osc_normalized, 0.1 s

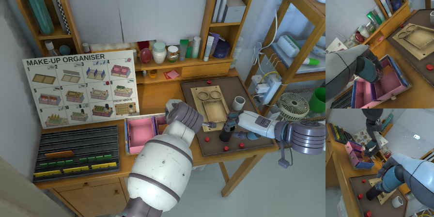R 526 -4 885, 39 8 -92, 80 47 38, 16, tips 21 40 153, 30 76 155, 6 77 154. L 661 187 849, 9 9 -99, -96 27 -6, 0, tips 22 -47 152, 30 -67 154, 5 -66 154. Base. Camera 223 443 1605, 55 -26 -79, -39 -92 4

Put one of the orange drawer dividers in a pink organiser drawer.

[0.000, 0.000, 0.000, 0.000, 0.000, 0.000, 0.73, 0.000, 0.000, 0.000, 0.000, 0.000, 0.000, 0.000, 0.000, 0.000, 0.004, 0.003, -0.042, -0.012, 0.007, -0.001, 1.00, 0.000, 0.000, 0.000, 0.000, 0.000, 0.000, 0.000, 0.000, 0.000, 0.000, 0.000, 0.000]
